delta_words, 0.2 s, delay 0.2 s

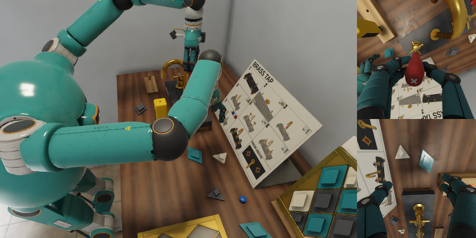R 86 541 610, 0 100 0, -97 0 -22, 104, tips 0 -61 146, 12 60 147, -12 60 147. L 45 409 774, 0 100 0, 34 0 94, 17, tips 0 17 145, 12 -19 146, -12 -15 145. Base. Camera 692, -1 65 76, 100 2 0

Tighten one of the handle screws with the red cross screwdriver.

R right 0t500500500i500500500m500500499 L left 1 down 1 near 1 close 15t500475488i500525489m500516494 B500500500
